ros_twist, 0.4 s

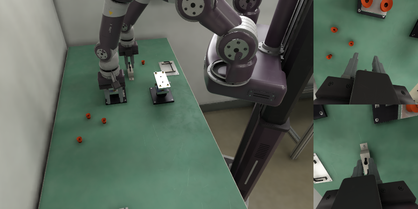R 549 -98 890, 0 0 -100, 86 51 0, 18. L 464 219 947, 0 0 -100, -86 -51 0, 40. Base. Camera 74 808 1554, 25 -69 -68, -94 -34 -1

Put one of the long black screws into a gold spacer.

right_twist: {linear: {x: 0.000, y: 0.000, z: -0.009}, angular: {x: 0.00, y: 0.00, z: 0.00}}
right_gripper: {position: 0.018}
left_twist: {linear: {x: 0.000, y: 0.000, z: 0.000}, angular: {x: 0.00, y: 0.00, z: 0.00}}
left_gripper: {position: 0.040}
cmd_vel: {linear: {x: 0.000, y: 0.000}, angular: {z: 0.000}}
